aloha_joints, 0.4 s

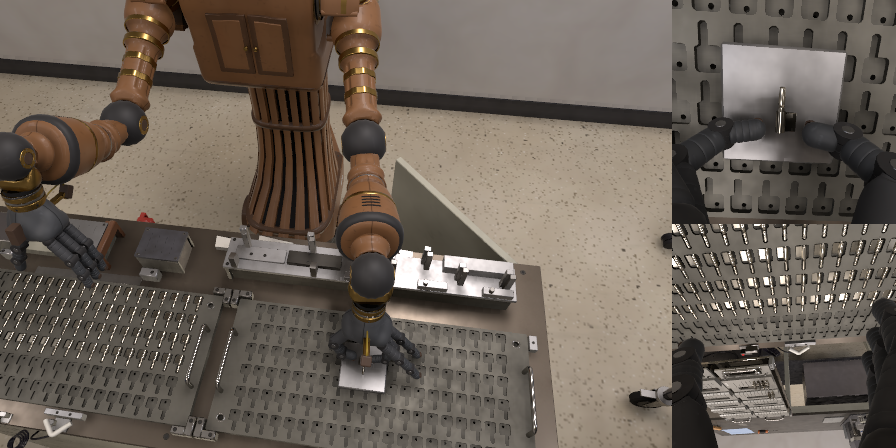R joints 65 0 67 0 -112 -90, 762 -231 982, 34 1 -94, -1 100 1, 126, tips 0 -75 145, 23 74 147, 0 74 147, -23 74 147. L joints 64 10 40 7 -86 82, 808 347 827, 31 0 -95, -1 -100 0, 25, tips 0 22 129, 23 -103 129, 0 -21 130, -23 -103 129. Torso joints 611. Camera 1099 355 1758, -54 -9 -84, -14 99 -2
[1.118, 0.174, 0.690, 0.124, -1.504, 1.428, 0.20, 0.000, 0.022, 0.129, 0.023, -0.103, 0.129, 0.000, -0.021, 0.130, -0.023, -0.103, 0.129, 1.127, -0.008, 1.170, 0.004, -1.953, -1.569, 1.00, 0.000, -0.075, 0.145, 0.023, 0.074, 0.147, 0.000, 0.074, 0.147, -0.023, 0.074, 0.147, 0.611]

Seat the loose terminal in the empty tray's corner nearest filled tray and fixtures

[1.120, 0.176, 0.688, 0.126, -1.507, 1.427, 0.14, 0.000, 0.018, 0.129, 0.023, -0.102, 0.130, 0.000, -0.017, 0.131, -0.023, -0.102, 0.130, 1.128, -0.008, 1.169, 0.004, -1.953, -1.569, 1.00, 0.000, -0.075, 0.145, 0.023, 0.074, 0.147, 0.000, 0.074, 0.147, -0.023, 0.074, 0.147, 0.611]
